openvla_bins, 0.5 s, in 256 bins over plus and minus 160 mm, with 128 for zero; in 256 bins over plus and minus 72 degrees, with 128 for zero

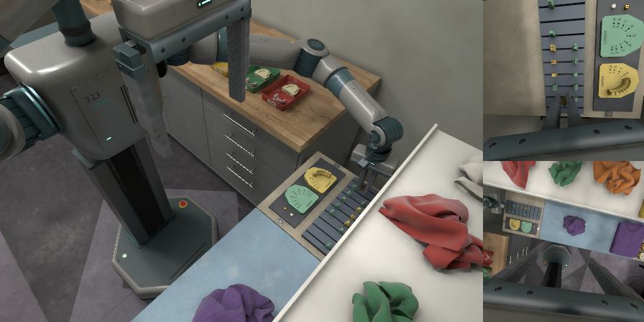R -52 -59 389, 0 63 77, -65 59 -48, 128. L 419 95 1004, 7 68 73, -78 -42 46, 14. Base. Camera 914, 0 -63 -77

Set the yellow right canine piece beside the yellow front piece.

128 128 128 128 128 128 255 43 98 153 132 97 99 18 128 128 128
